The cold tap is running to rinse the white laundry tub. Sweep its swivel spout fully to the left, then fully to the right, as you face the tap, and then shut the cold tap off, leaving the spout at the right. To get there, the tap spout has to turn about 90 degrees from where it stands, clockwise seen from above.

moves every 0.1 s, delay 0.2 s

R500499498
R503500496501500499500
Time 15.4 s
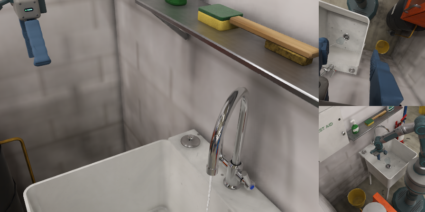C533 R423588445500600500452500588090e393471373

R509502492502499498497
R520505485503498495500
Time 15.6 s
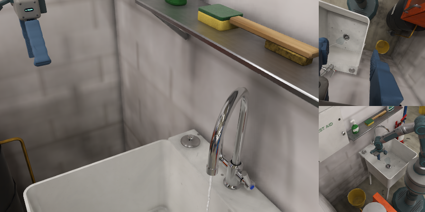C533 R423588445500600500452500588090e393471373

R532509478505498491500
R541512473506498489500
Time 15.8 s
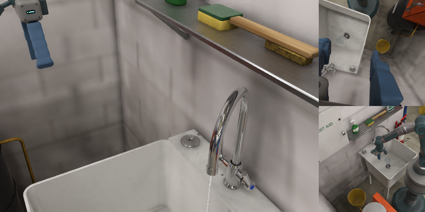C533 R426589444502600502451499587087e393471372

R545512471506497488495
R546512471506497487500
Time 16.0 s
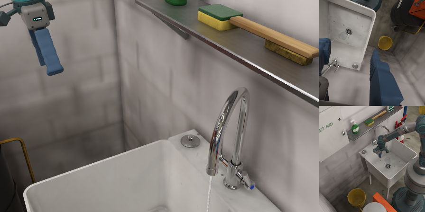C533 R433592439509599506450500586087e393470369

R547511472506497487497
R547510471506497487500
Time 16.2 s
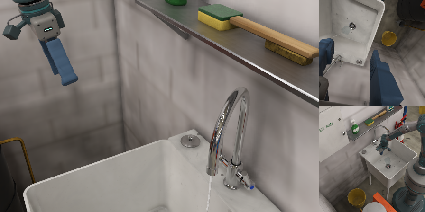C533 R443595433516598510448500585082e394469366

R546509470506496488500
R545509469506496489500
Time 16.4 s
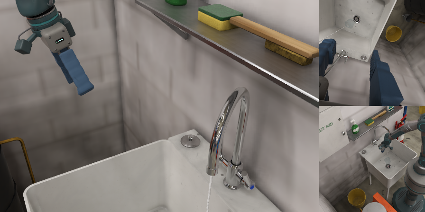C533 R450597429523596514446500584079e395469364

R545508468506496489495
R543507468506497489500
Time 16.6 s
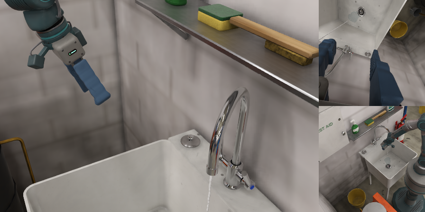C533 R460599423530594519444501583079e398469363

R540506468506497490500
R539504467507496491497
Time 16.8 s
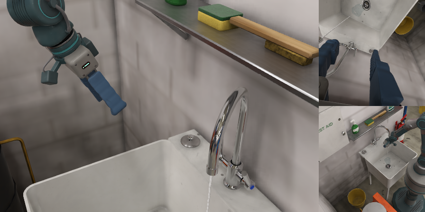C533 R472602415537589525441502581074e401470362

R540503464508495491500
R540503461509495490500
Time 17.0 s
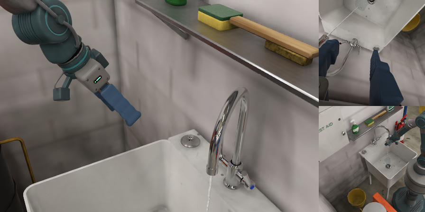C533 R479604409542586530439502579071e405471361

R540504460510495490500
R539504461510495489495
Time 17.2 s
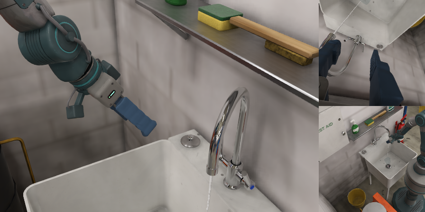C533 R487605402545581538436500577071e411472358

R539504462511494489500
R538504464512493488497
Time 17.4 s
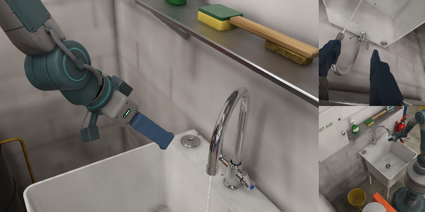C533 R496606394549574545433499574067e418474355

R536505468512493488500
R530505475511494489500
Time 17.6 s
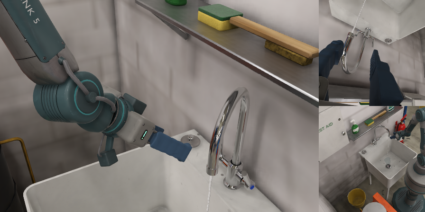C533 R504607386552566554429499570063e428478350

R521504485508495492500
R511502493504497495500
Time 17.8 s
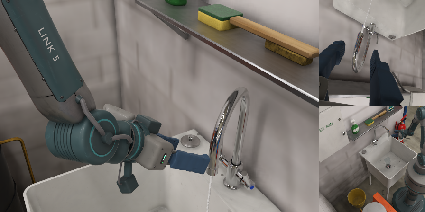C533 R510608381554559560426499567063e437483343

R504500499
R499499501501500499503
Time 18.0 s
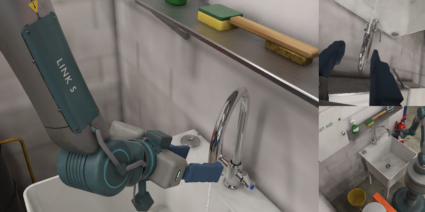C533 R516610377554551567423500563063e444488338

R498499500500500500500
hold
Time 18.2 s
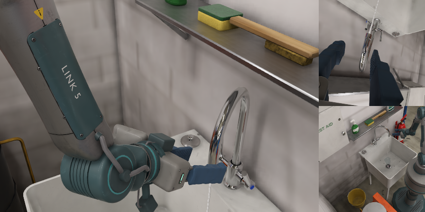C533 R517610377555550567422500563063e446490337

R499499500500500500496
hold
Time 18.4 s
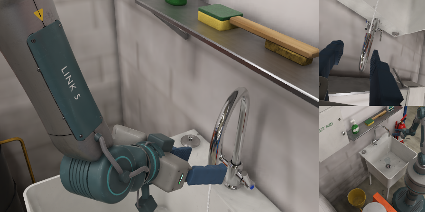C533 R517610377554550567422500563066e446490337

hold
R499498500500500500506
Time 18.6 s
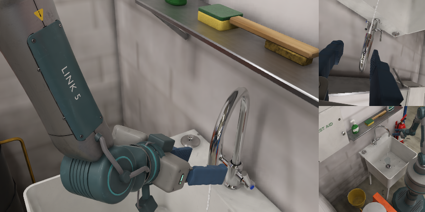C533 R517610376554550567422500563066e446490337

hold
hold
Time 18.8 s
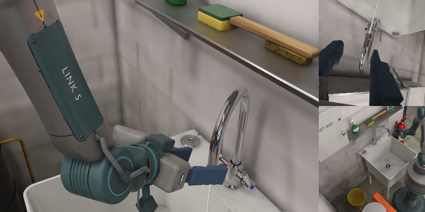C533 R517610377554550568422500563066e446490337

R498499501
R498499501500500500497
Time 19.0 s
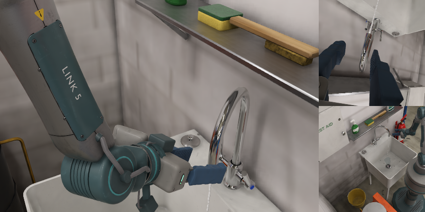C533 R517610376554550568422500563062e446490337

R502502506
R508507512500500500494
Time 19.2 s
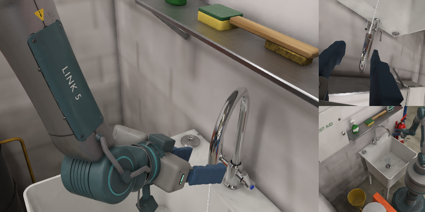C533 R517610376554550568422500563062e446490337

R513512519
R517515523500500500495
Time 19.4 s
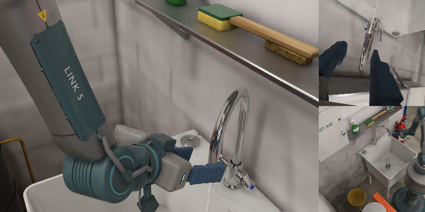C533 R517610377554550568422499563059e447490337

R517515524
R516514521
